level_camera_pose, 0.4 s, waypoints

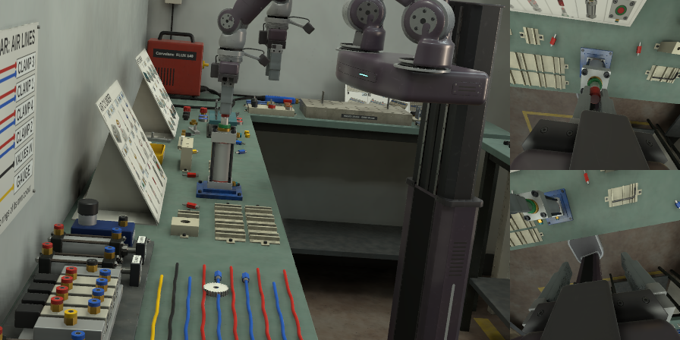R 69 233 2199, 0 100 0, -6 0 100, 94. L -47 317 2045, 0 100 0, 1 0 100, 20. Base. Camera 543, 2 22 97, 100 -9 0
R517558800500600500494500600094 L488579761500600500501500600020 B500500500

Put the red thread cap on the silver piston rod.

L488579761500600500501500600037
